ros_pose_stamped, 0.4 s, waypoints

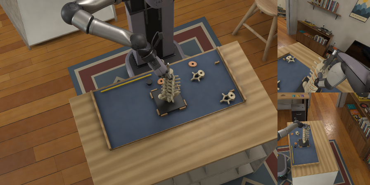R 476 -112 1074, 1 45 -90, 100 4 3, 16, tips 14 19 91, 14 58 91, 5 38 53, -9 37 47. Base. Camera 1181 -386 2475, -43 8 -90, 33 94 -7
pose: {position: {x: 0.4757, y: -0.1116, z: 1.0744}, orientation: {x: -0.672, y: -0.704, z: -0.168, w: 0.155}}
gripper: {position: 0.0162}
thumb: {thumb_x: 0.0138, thumb_y: 0.0194, thumb_z: 0.0909}
index: {index_x: 0.0141, index_y: 0.0584, index_z: 0.0914}
middle: {middle_x: 0.0053, middle_y: 0.0380, middle_z: 0.0525}
ring: {ring_x: -0.0091, ring_y: 0.0366, ring_z: 0.0469}
base: {forward: 0.0000, left: 0.0000, turn_left: 0.000}

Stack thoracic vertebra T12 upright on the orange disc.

pose: {position: {x: 0.4764, y: -0.1097, z: 1.0724}, orientation: {x: -0.675, y: -0.702, z: -0.165, w: 0.156}}
gripper: {position: 0.0252}
thumb: {thumb_x: 0.0127, thumb_y: 0.0126, thumb_z: 0.0909}
index: {index_x: 0.0130, index_y: 0.0652, index_z: 0.0913}
middle: {middle_x: 0.0053, middle_y: 0.0369, middle_z: 0.0565}
ring: {ring_x: -0.0091, ring_y: 0.0356, ring_z: 0.0499}
base: {forward: -0.0001, left: 0.0001, turn_left: 0.000}
